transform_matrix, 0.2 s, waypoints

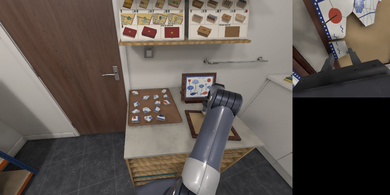R 556 -370 870, 0 0 -100, -99 16 0, 47. Base. Camera 27 144 1492, 77 -7 -63, -10 -100 0
matrix: -0.157 -0.988 -0.004 0.556 -0.988 0.157 0.001 -0.370 0.000 0.005 -1.000 0.870; gripper: 0.047
base: 0.000 0.000 0.000

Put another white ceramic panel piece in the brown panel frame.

matrix: -0.157 -0.988 -0.004 0.556 -0.988 0.157 0.000 -0.370 0.000 0.004 -1.000 0.868; gripper: 0.037
